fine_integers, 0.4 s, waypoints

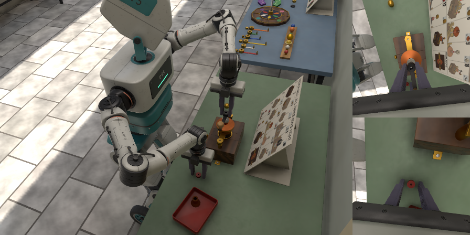R 373 -194 16, 0 0 -100, 100 2 0, 42. L 430 12 220, 0 0 -100, 100 0 0, 24. Base. Camera 650 -856 1093, -33 62 -71, 92 39 -8
37294,-19354,1630,-22032,-22368,33,4194,42991,1200,22021,22167,22259,-73,2406,0,0,0

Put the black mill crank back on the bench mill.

37287,-19369,1399,-22034,-22382,7,4193,42940,1270,20279,22149,22266,-101,1365,-2,4,2
